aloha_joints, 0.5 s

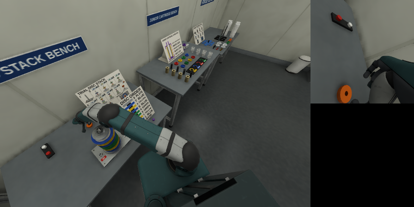R joints -47 67 63 9 -26, 572 551 90, 28 -8 -96, 38 92 3, 36, tips 15 11 113, 15 82 113, 6 43 74. Torso joints 685. Base. Camera 11 148 850, 58 -21 -79, -34 -94 0
[-0.824, 1.166, 1.095, 0.152, -0.448, 0.38, 0.015, 0.011, 0.113, 0.015, 0.082, 0.113, 0.006, 0.043, 0.074, 0.685, 0.000, 0.000, 0.000]

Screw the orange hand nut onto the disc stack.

[-0.823, 1.260, 0.968, 0.186, -0.545, 0.38, 0.015, 0.011, 0.112, 0.015, 0.082, 0.113, 0.007, 0.043, 0.074, 0.685, 0.000, 0.000, 0.000]
